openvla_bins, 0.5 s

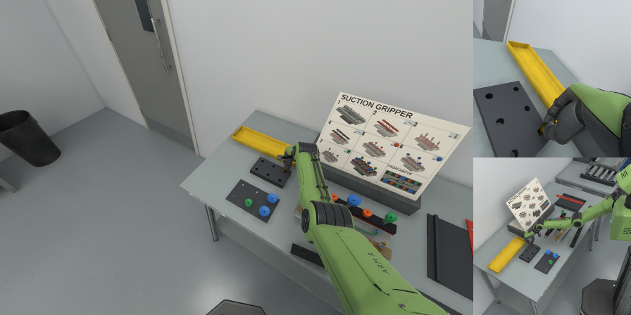R 229 35 878, 0 67 74, 9 -74 67, 6, tips 15 33 125, 23 54 125, 6 55 126, -10 42 59. Base. Camera 1597, 0 -67 -74

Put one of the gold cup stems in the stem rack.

127 135 134 128 128 128 0 128 128 128 128 128 128 128 128 128 128 128 128 128 128 128
